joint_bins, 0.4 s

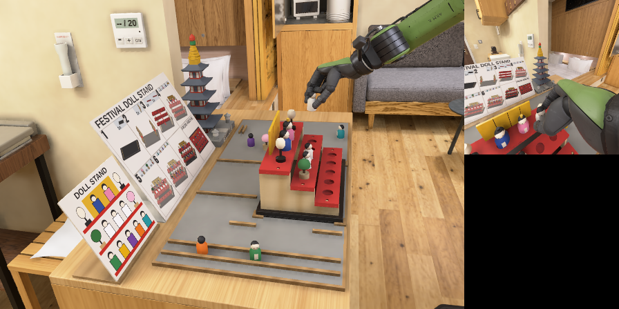R joints -13 55 139 -109 131, 391 -423 236, 57 -15 -81, -14 -99 8, 9, tips 15 30 125, 15 65 126, 7 44 68, -10 41 61. Torso joints 856. Base. Camera 1079 317 592, -46 -77 -45, -84 54 -7

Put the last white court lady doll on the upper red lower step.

126 127 127 130 129 0 128 128 128 128 128 128 128 128 128 128 128 128 95 128 128 128
